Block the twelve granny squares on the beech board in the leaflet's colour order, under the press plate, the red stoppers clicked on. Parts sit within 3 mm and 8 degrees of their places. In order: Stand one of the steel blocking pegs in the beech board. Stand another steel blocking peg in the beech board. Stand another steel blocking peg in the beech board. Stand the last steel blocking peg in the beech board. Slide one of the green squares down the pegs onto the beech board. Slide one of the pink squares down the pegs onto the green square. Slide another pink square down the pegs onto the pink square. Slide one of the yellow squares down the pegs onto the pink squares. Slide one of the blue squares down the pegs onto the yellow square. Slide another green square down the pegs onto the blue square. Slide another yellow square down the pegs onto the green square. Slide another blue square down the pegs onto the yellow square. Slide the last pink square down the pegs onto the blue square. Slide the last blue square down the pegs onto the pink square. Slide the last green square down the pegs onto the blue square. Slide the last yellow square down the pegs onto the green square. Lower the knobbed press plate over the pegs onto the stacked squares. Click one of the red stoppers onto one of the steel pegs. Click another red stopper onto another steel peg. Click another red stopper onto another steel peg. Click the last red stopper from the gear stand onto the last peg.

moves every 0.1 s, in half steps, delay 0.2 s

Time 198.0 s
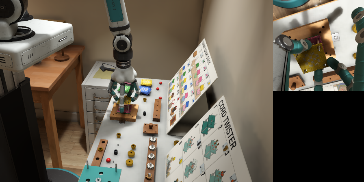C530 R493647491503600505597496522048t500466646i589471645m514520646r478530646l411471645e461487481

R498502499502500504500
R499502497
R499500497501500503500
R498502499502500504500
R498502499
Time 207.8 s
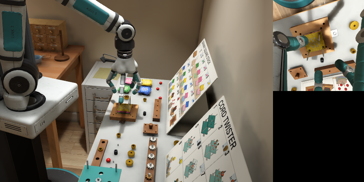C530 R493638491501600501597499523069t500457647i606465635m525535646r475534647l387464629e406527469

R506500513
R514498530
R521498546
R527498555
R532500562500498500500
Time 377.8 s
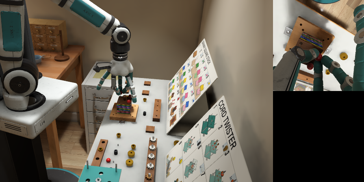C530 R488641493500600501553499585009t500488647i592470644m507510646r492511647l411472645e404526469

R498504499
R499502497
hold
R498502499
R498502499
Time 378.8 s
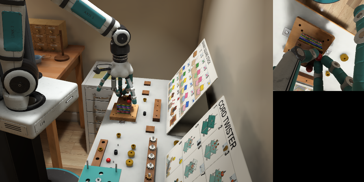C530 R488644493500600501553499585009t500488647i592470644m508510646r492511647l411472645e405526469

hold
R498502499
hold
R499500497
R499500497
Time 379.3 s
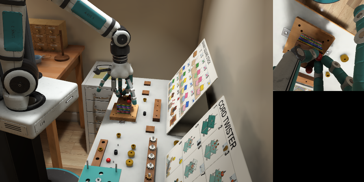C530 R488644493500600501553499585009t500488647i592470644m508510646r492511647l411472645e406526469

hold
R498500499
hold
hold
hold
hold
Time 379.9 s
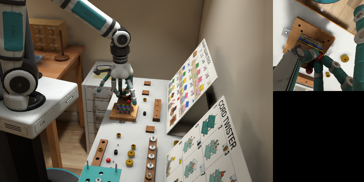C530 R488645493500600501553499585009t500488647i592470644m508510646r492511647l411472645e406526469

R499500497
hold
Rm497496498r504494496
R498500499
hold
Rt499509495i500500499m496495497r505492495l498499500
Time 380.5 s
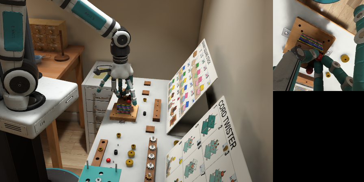C530 R488645493500600501553499585009t500488647i592470644m508510646r492511646l411472645e406527469

R498504499t499516490i502500499m492490493r508487491l496498498
R498506499t499522484i501500499m488485488r512482486l497499499
Rt499522485i499501500l500499500
R498506499l502501501
Rt499520486i497501501m489485489
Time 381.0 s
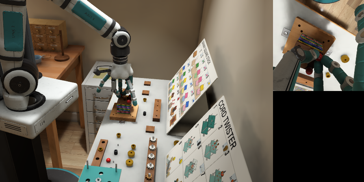C530 R488645493500600501553499585007t500490645i593470643m507510646r493510646l408470644e406527469

R499508497t499520487l502501501
hold
hold
hold
hold
hold
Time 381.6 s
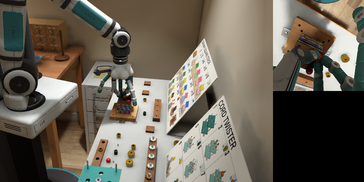C530 R489645493500600501553499585007t500490645i590471644m507510646r493510646l410471645e407527469

hold
Rt499519487i499500501r513482486l501500500
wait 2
R497504498t499515490m491488491r510485489
R497500498t499512493m493491494r508488491
R498498499t499509495m494493495r507490493
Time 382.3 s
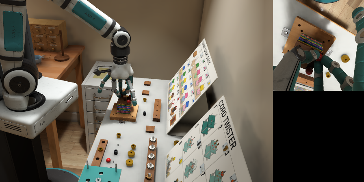C530 R489645493500600501553499585007t500490645i589471645m507509646r493510646l411471645e406527469

R499498497t499506497m496496497r505493495
Rt500502499m499498499r502498499
Rt500500499m500501500r500501500
Rt500500499
Rt500500499m500501499r499500499
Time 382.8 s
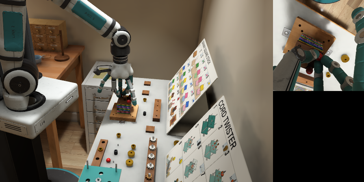C530 R489645493500600501553499585008t500489646i589471645m508510646r493511646l411471645e406527469

Rt500500499r499500499
Rt500497500i502499499m502502500r498502500l498499499
R498498499t500495500m503504500r497504500
Rm502503500r498503500
Ri510497495l490497495
Rt500498501i513496492m501501501l484495491
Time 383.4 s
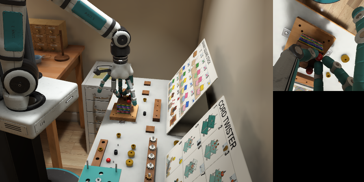C530 R488645493500600501553499585017t500484646i590470645m510513646r490514646l410471644e406527469

Ri516495489l484495490
Ri513496490m501501501r500500501l488496491
Rt500499500i510497492l492498493
Ri506498495l494498495
Ri503499497
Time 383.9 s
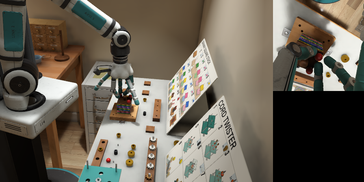C530 R488645493500600501553499585021t500482646i606465635m511515646r489515646l394465635e406527469

R500494500l498499498
R500488500i501500499
R498480499
R497474498l497499497
R498470499
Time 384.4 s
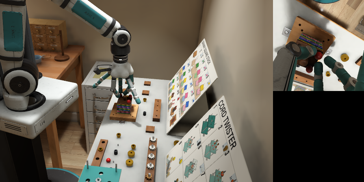C530 R489643493500600501553499585021t500481646i612463630m511515647r489515647l390464631e405526469

R499468494
R498470480500498500500l498499498
R495476462
R494488445500496500500l499500499
R495498433500494500500
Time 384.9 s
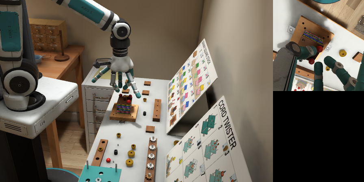C530 R488635490500600501552499585021t500481646i613463629m511515647r489515647l388463630e400526467

R496504427498492499500
R496506422497490501500
R494506419499490502500
R492508418500492500500
R493508413498490499500
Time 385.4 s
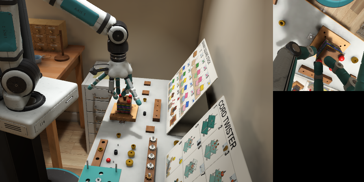C530 R488636472500600501546499589021t500481646i613463629m511515647r489515647l389464631e397526467

R492508410498490499500
R492508408498490499500
R489508404498490499500
R490506402497490501500
R490504402497490501500
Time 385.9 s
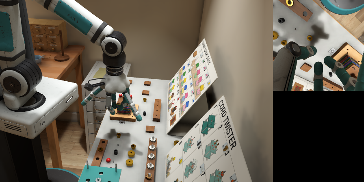C530 R486638450500600501538499592021t500481646i613463629m511515647r489515647l389464631e398526467

R490504407498492499500
R491504412498494499500
R491510419
R492520429
R494540456
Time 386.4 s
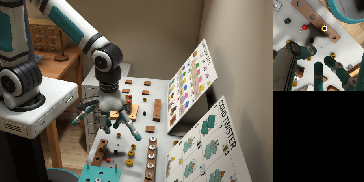C530 R483639425501600501531499595021t500481646i613463629m511515647r489515647l389464631e404526464

R497556482
R499558494
R497554498
R497544501
R499534502
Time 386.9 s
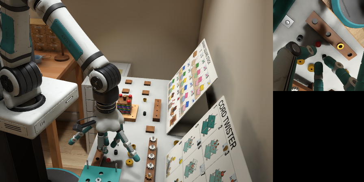C530 R482651415500600501530499595021t500481646i613463629m511515647r489515647l389464631e413528458

R500522500
R498512499500500500500
R498504499
hold
hold
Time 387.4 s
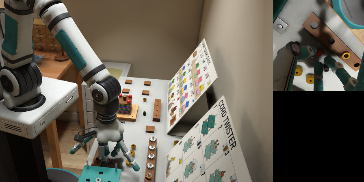C530 R482659415500600500530500595021t500481646i613463629m511515647r489515647l389464631e418529455

hold
hold
R497498501
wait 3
R498500499
R498506499
R498510499
R497508501
R498506499
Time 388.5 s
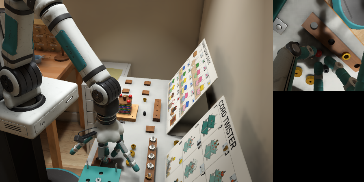C530 R482661415500600500530500595021t500481646i613463629m511515647r489515647l389464631e418529454

R498506499
R498504499
R497502498
hold
R497500501
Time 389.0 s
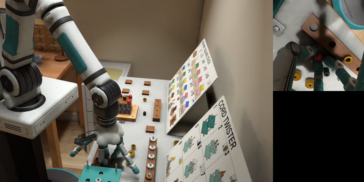C530 R482662415500600500530500595021t500481646i613463629m511515647r489515647l389464631e419530453

hold
hold
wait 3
R501500498
hold
R498500499
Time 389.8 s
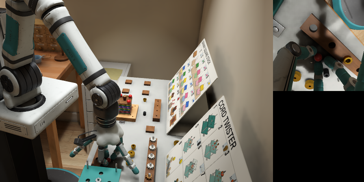C530 R482663415500600500530500595021t500481646i613463629m511515647r489515647l389464631e419530454

R497500501
hold
R498502499
Rr500501500
R498498499
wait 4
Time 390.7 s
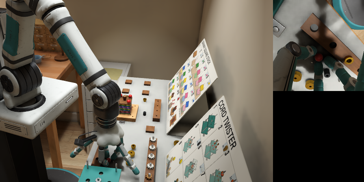C530 R482663414500600500530500595022t500481646i613463629m511515647r489515647l389464631e420530453

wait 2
Rt500501500m499499500r501498500
Rt500504500m497496500r503496500
hold
Rt500504500m497496500r503495500
Rt500504501m497496500r503495500
Rt500504501m497496500r503495500
Rt500501499m499499499r501498499
Rt500504497i498500501m497497497r503496497l499500499
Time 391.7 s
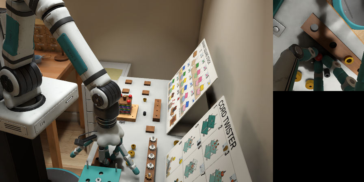C530 R482663414500600500530500595012t500485647i613463629m508511647r492511647l389464631e420530453

Rt500507495i494502505m496495496r504494495l503501502
Rr504495496l506502505
Ri494502505l507502506
Ri494502505l505501504
Ri494502505l503501502
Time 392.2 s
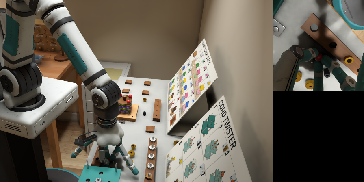C530 R482663414500600500530500595010t500486646i608465633m508510647r493510647l395466636e420530453

Ri494502504
R498498499i494502504
R497496498i494502504l503501502
R497492501i493502504l504501502
R497488501i493502504
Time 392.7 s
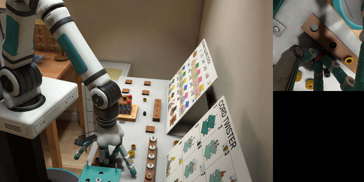C530 R482663414500600500530500595010t500486646i600467639m508510647r493510647l400467640e420530453

R497482501
R498480499i495502503l504501502
R500480500l505502502
R499480502
R497478501l504502502
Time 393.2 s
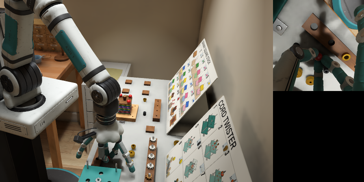C530 R482659414500600500530500595010t500486646i592470644m508510647r493510647l404469642e417529455

R498476499
R498472499
R498470499
R498468499
R500464500
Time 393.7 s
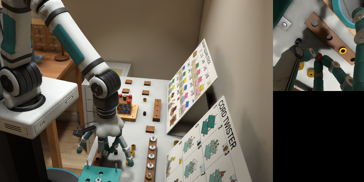C530 R482653415500600500530500595010t500486646i589471645m508510647r493510647l410471645e413528458

R500462507
R499464516500498500500
R499470528500490500500
R500480538500480500500
R501488543500474500500
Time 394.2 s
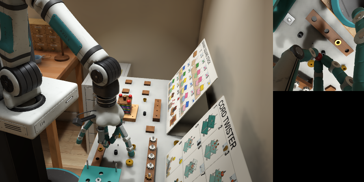C530 R482643417500600500529500596010t500486646i589471645m508510647r493510647l410471645e407527462

R500492545502470501500
R500494545502468501500
R502494546500468500500
R503494549501468498500
R503494549501466498500
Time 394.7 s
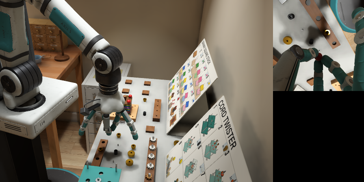C530 R483641428500600500506500600010t500486646i589471645m508510647r493510647l410471645e403526464

R501494548500466500500
R500492549502466501500
R502492550503466499500
R503492549501466498500
R503494549500466500500
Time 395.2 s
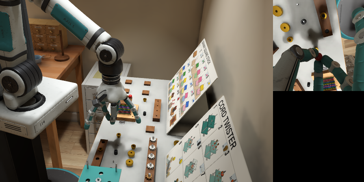C530 R484639443500600500471500596010t500486646i589471645m508510647r493510647l410471645e398526467

R503494549502468501500
R501494548502468501500
R501492548501468498500
R504492547501468498500
R505492545502468501500
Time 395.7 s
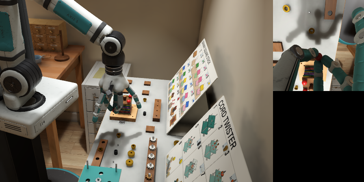C530 R485638457500600500443500582009t500486646i589471645m508510647r493510647l410471645e396526467

R504494543502470501500
R502494539501472498500
R500494538501476498500
R500494538502480501500
R503496537502488501500
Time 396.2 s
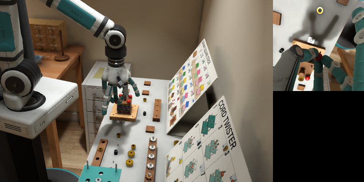C530 R486636468500600500424500564009t500486646i589471645m508510647r493510647l410471645e396526467

R502496534
R500498531
R499502528
R501508524
R500512519
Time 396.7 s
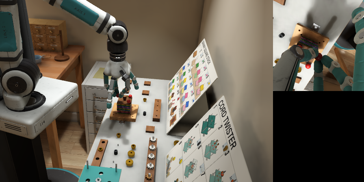C530 R487635479500600500418500557009t500486646i589471645m508510647r493510647l410471645e397526467

R500512512
R500512507
R500512504
R497510501
R498508499
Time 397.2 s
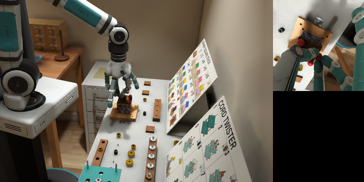C530 R487639483500600500418500557009t500486646i589471645m508510647r493510647l410471645e400526467

R499506497
hold
hold
R498498499
hold
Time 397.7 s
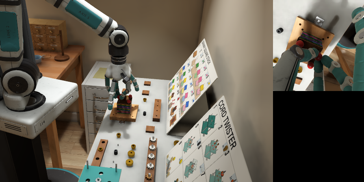C530 R487641483500600500418500557009t500486646i589471645m508510647r493510647l410471645e401526467

hold
R498504499
R497508498
R498508496
R499504497
R498502499
R498502499
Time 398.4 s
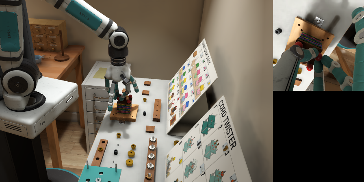C530 R487642483500600500418500557009t500486646i589471645m508510647r493510647l410471645e402526468

hold
R499502497
hold
R498502499
hold
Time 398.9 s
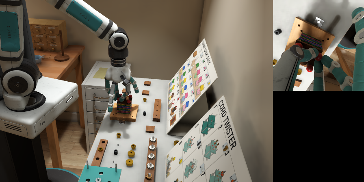C530 R487643483500600500418500557009t500486646i589471645m508510647r493510647l410471645e402526468

R497502501
hold
hold
R498500499
R498502499
R498504499
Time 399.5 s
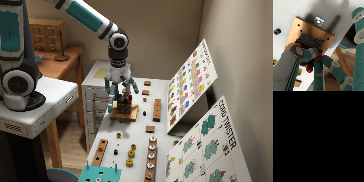C530 R487644483500600500418500557009t500486646i589471645m508510647r493510647l410471645e403526468

hold
hold
R499500497
hold
hold
